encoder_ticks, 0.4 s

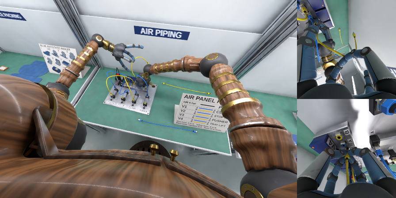R joints -4 84 -122 72 87 -37 -33, 689 256 73, 15 34 -93, -44 87 24, 7, tips 0 -11 177, 15 3 177, 1 16 178, -13 0 177. L joints 67 60 -74 89 103 -72 -136, 758 314 309, 28 -75 -60, 88 45 -16, 0, tips 0 7 164, 116 0 177, 0 -10 164, -116 0 177. Torso joints 444. Base. Camera 102 21 872, 49 13 -86, 25 -97 0
2001,3005,663,2868,3039,1631,1670,7,0,-11,177,15,3,177,1,16,178,-13,0,177,2809,2733,1204,3060,3216,1226,502,0,0,7,164,116,0,177,0,-10,164,-116,0,177,444,0,0,2048

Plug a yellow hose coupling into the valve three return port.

2000,3002,662,2865,3038,1634,1669,0,0,-4,173,4,2,171,1,5,172,-3,0,171,2808,2733,1205,3059,3216,1226,501,0,0,-11,146,115,0,177,0,19,138,-115,0,178,444,0,0,2048
